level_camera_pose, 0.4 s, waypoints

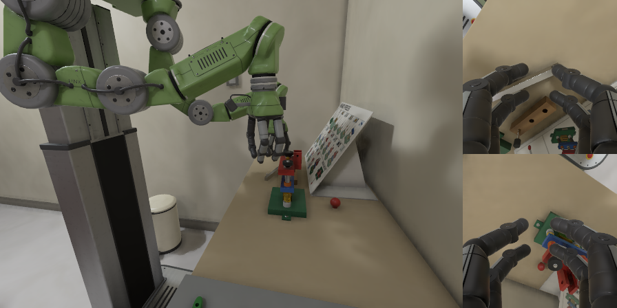R 72 155 508, -1 100 -1, -24 1 97, 24, tips 18 -20 147, 18 20 146, -18 20 147, -18 -20 147. L 178 273 892, 1 100 0, 89 0 46, 26, tips 19 21 147, 18 -21 147, -18 -21 147, -18 21 147. Base. Camera 345, -2 28 96, 100 6 0
R518539377499600499476501597024t500500500i500500500m500500500r500500500 L545568473501600500589500546026t500500500i500500500m500500500r500500500 B500500500

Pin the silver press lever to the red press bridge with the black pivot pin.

R527539402499600500476500597025i500501500m500501500r500499500 L543566474500600500544500590026t500500499
